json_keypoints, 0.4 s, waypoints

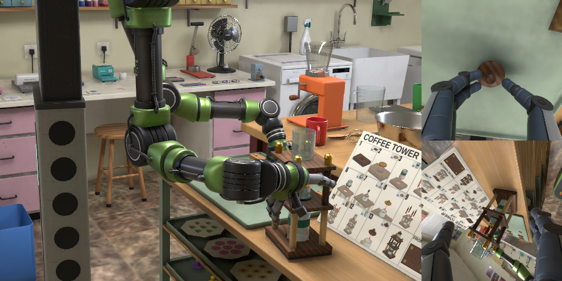R 379 -442 226, 57 54 -62, -81 22 -55, 126, tips 0 -75 146, 12 74 147, -12 74 147. L 559 114 51, -1 0 -100, 25 -97 0, 34, tips 0 26 146, 12 -25 147, -12 -25 147. Base. Camera -198 -1606 725, 28 92 -27, 96 -29 2
{"right": {"points": [310.8, -506.0, 300.6, 438.0, -457.7, 265.7, 320.0, -425.8, 185.7], "thumb": [0.0, -74.9, 145.6], "index": [11.5, 73.6, 146.7], "middle": [-11.5, 73.6, 146.7]}, "left": {"points": [560.1, 113.8, 170.7, 566.0, 88.0, 50.5, 552.3, 140.2, 50.8], "thumb": [0.0, 26.0, 145.5], "index": [11.5, -25.1, 146.7], "middle": [-11.5, -25.0, 146.9]}, "base": [0.0, 0.0, 0.000]}

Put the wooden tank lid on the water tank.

{"right": {"points": [310.6, -506.2, 300.5, 437.9, -457.9, 265.7, 320.0, -426.0, 185.5]}, "left": {"points": [559.7, 113.9, 157.9, 565.8, 88.0, 37.8, 552.1, 140.5, 38.0], "thumb": [0.0, 26.1, 145.5], "index": [11.5, -25.0, 147.0], "middle": [-11.5, -25.2, 147.2]}}
